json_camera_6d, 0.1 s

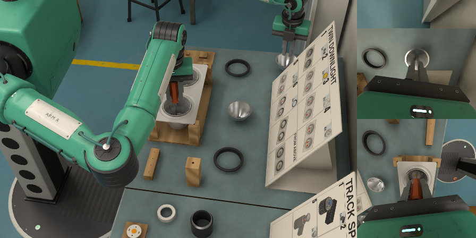R -11 -69 1309, 6 69 72, -100 5 4, 25. L 361 -223 1503, 6 67 74, 93 23 -28, 9. Base. Camera 1868, -6 -67 -74
{"right": {"position": [-0.011, -0.069, 1.309], "rotation": [0.004, 0.725, -0.688, -0.998, 0.046, 0.043], "gripper": 0.025}, "left": {"position": [0.361, -0.223, 1.503], "rotation": [0.359, -0.706, 0.610, 0.931, 0.230, -0.282], "gripper": 0.009}, "base": [0.000, 0.000, 0.000]}

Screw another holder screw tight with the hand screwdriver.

{"right": {"position": [-0.011, -0.066, 1.311], "rotation": [-0.240, 0.720, -0.651, -0.969, -0.140, 0.202], "gripper": 0.000}, "left": {"position": [0.362, -0.223, 1.503], "rotation": [0.359, -0.706, 0.610, 0.931, 0.231, -0.282], "gripper": 0.010}, "base": [0.000, 0.000, 0.000]}
